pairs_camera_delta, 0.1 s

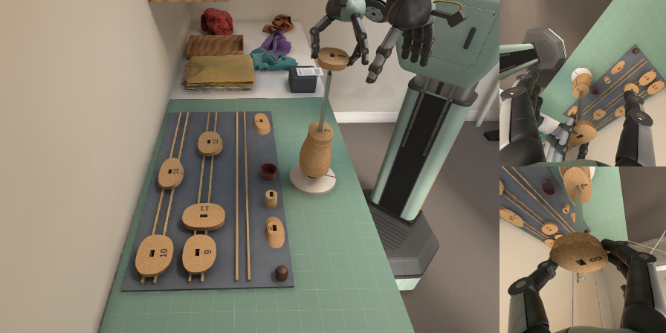R 205 -273 830, -21 96 20, 91 26 -31, 72, tips 0 -45 145, 23 35 147, 0 44 146, -23 78 145. L 305 -213 711, 0 74 67, -79 41 -45, 126, tips 0 76 145, 23 -74 147, 0 -74 147, -23 -74 147. Base. Camera 1575, 0 -74 -67

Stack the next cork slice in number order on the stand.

R: position x=+0 y=+0 z=+1 rotation rx=+0.2 ry=+0.2 rz=-0.6 grip=-15 thumb thumb_x=+0 thumb_y=+16 thumb_z=-2 index index_x=+0 index_y=-13 index_z=-2 middle middle_x=+0 middle_y=-17 middle_z=-2 ring ring_x=+0 ring_y=+0 ring_z=+0 | L: position x=+0 y=+0 z=+0 | base forward=+0 left=+0 turn_left=+0.0
